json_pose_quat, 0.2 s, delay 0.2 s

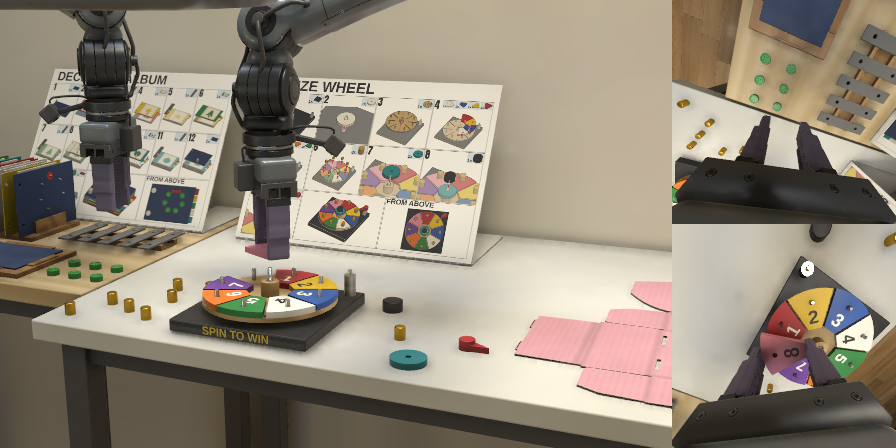R 320 23 85, 0 0 -100, -75 -67 0, 57. L 379 322 109, 0 0 -100, 99 17 0, 38. Base. Camera -765 -542 421, 89 39 -24, 40 -92 -1
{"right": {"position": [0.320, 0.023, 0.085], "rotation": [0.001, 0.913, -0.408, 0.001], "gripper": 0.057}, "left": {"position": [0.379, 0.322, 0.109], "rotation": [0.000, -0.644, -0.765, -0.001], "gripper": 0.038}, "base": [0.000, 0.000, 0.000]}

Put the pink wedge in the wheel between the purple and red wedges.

{"right": {"position": [0.310, 0.039, 0.072], "rotation": [0.000, 0.923, -0.385, 0.000], "gripper": 0.047}, "left": {"position": [0.379, 0.321, 0.109], "rotation": [0.000, -0.645, -0.764, -0.001]}}
